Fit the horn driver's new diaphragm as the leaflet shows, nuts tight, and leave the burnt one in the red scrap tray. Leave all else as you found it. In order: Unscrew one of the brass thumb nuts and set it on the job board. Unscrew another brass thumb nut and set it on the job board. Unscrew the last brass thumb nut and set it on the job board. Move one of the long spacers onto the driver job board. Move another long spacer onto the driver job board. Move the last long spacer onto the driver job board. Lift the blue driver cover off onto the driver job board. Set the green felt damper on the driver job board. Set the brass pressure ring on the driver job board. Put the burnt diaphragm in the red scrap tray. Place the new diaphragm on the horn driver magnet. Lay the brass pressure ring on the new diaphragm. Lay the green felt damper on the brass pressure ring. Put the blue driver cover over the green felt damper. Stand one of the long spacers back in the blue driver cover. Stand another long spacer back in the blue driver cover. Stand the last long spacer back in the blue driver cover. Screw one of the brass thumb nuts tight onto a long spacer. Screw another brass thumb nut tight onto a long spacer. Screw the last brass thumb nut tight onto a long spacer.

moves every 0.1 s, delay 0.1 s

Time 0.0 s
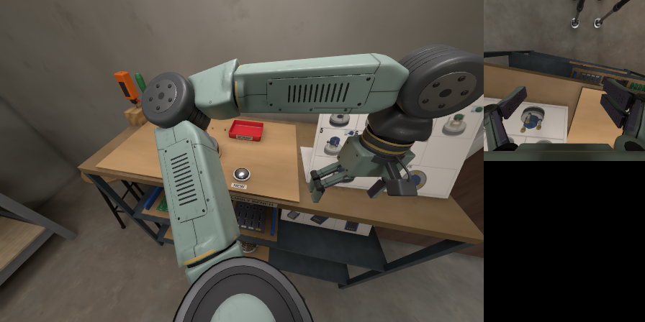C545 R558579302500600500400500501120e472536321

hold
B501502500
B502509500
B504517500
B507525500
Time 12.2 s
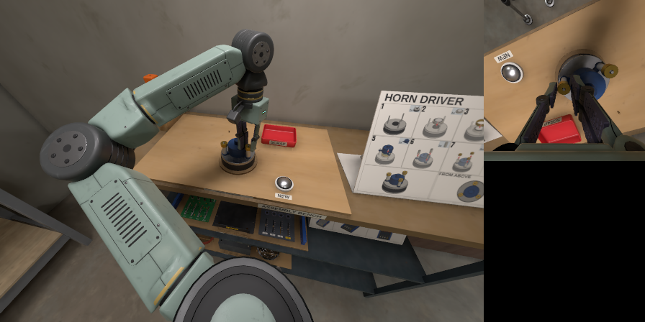C545 R506580349500600500417500555023e436549301

R499500501
hold
hold
hold
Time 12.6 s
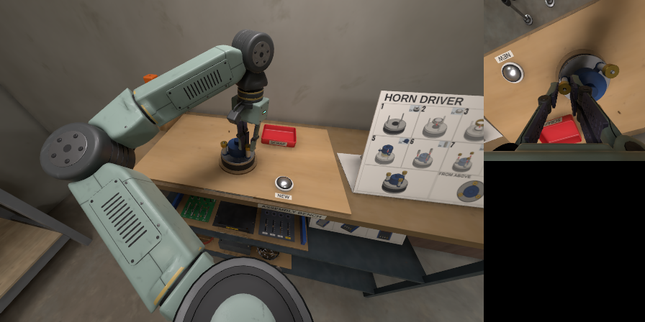C545 R506580349500600500417500555020e436549301

hold
hold
R499500501501487500500
R499500501501473500500e499487492
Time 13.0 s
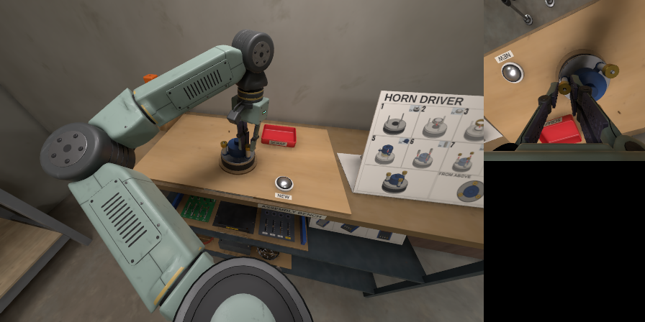C545 R506580349500600500413500549020e436549301

R499500501500460500500
R499500501500451500500
R499500501500447500500e503475485
R498500501500444500500e502485491
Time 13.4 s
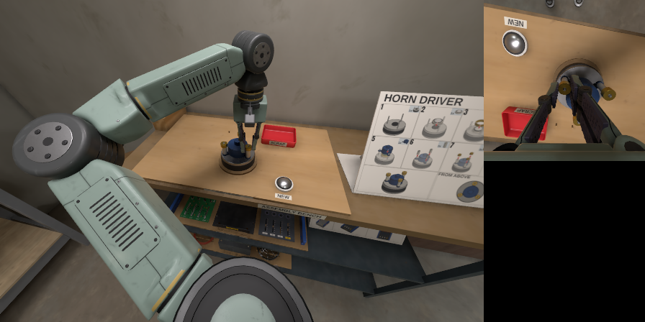C545 R506580349500600500401500483020e437540296

R498500501500445500500e501495496
R498500501500445500500e501498499
R498500501500446501500e500500500
R498500501500446501500e500497498
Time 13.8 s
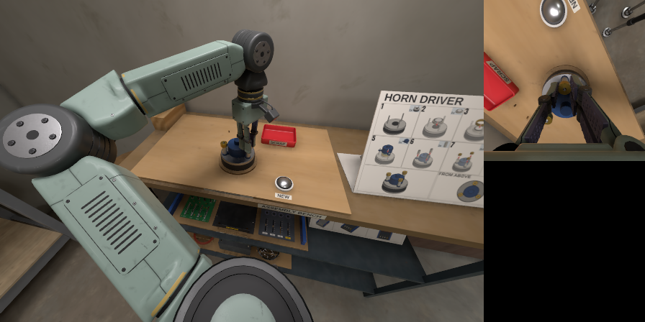C545 R506580350500600500444500417020e437539295

R498500500500445501500e500499499
R498500500500445501500e499504502
R498500500500444500500e500500500
R498500500500445500500e499501500
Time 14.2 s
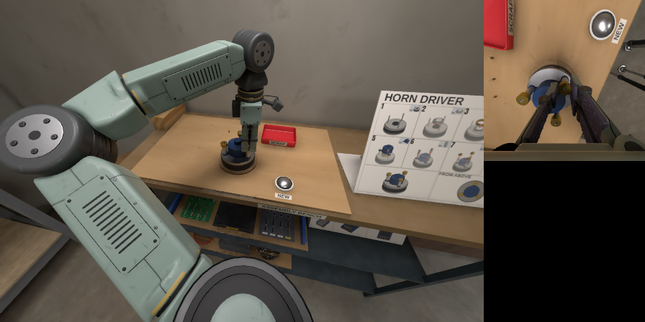C545 R506580350500600500514500401020e437539295

R498500500500446500500e500499499
R498500499499446500500e500498499
R498500499499444500500e500500500
R499500499499446500500e501497498
